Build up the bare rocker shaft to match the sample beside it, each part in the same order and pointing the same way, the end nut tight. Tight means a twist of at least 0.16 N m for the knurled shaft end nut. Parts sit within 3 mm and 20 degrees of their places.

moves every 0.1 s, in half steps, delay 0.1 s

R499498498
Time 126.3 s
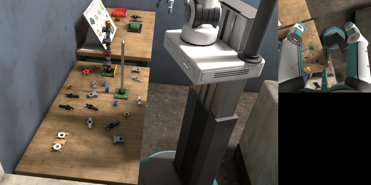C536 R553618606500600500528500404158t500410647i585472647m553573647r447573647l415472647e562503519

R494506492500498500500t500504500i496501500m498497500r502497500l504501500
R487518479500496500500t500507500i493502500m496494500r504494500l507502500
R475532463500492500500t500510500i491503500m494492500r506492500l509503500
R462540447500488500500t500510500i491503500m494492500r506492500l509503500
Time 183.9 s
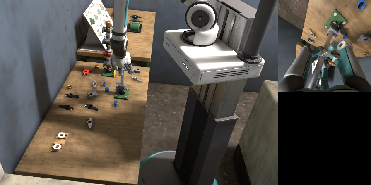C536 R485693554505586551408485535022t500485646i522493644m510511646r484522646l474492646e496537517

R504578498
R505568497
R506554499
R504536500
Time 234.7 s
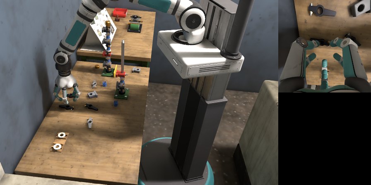C536 R416718518500600500561500421056t500464646i535489646m521529646r478529647l466489646e477574522

R503518501
R503540501
R501550502
R501548502
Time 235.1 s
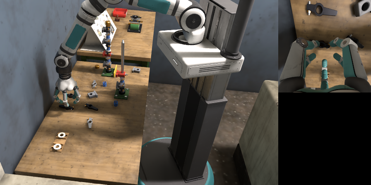C536 R416724518500600500561500421056t500464646i535489646m521529646r478529647l466489646e476578522

R503542501
R503536501
R503524501
R503512501
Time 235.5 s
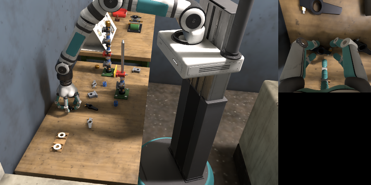C536 R416733518500600500561500421056t500464646i535489646m521529646r478529647l466489646e474586522

R503504501
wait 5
R501498502
hold
hold
hold
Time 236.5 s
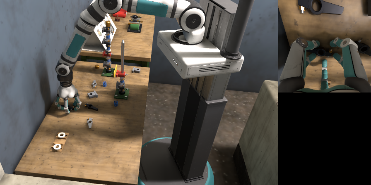C536 R416734518500600500561500421056t500464646i535489646m521529646r478529647l466489646e474587522

Rt500503500i497501500m499498500r502497500l502501500
Rt500504500i496501500m498497500r503496500l504501500
Rt500504500i496501500r503496500
Rt500504500i496501500m498497500r503496500l504501500
Rt500504500i496501500m498497500r503496500l504501500
Rt500504500i496501500m498497500r503496500
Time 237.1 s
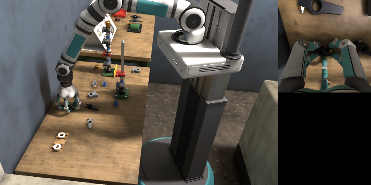C536 R416734518500600500561500421047t500469646i531490646m520526646r482525647l470490646e474587522

Rt500504500i496501500m498497500r503496500l504501500
Rt500499500i496501500m498497500r503496500l504501500
Rt500499500i496501500m497497500r503496500l499500500
Ri496501500m500501500r503496500
